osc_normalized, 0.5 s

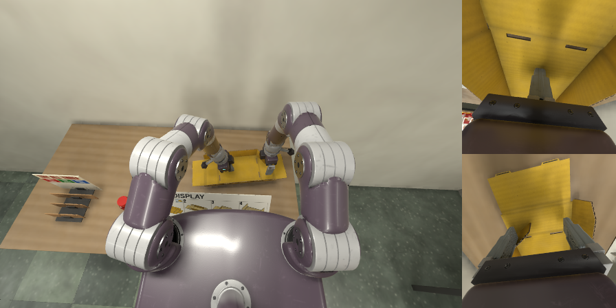R 466 -167 46, 1 0 -100, -99 -12 -1, 94. L 444 14 19, 4 -34 -94, 99 11 1, 0. Base. Camera 6 1 915, 51 1 -86, 3 -100 0

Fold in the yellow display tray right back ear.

[-0.073, 0.221, -0.001, 0.000, 0.000, 0.000, -1.00, 0.000, 0.000, 0.000, 0.000, 0.000, 0.000, 1.00, 0.000, 0.000, 0.000]
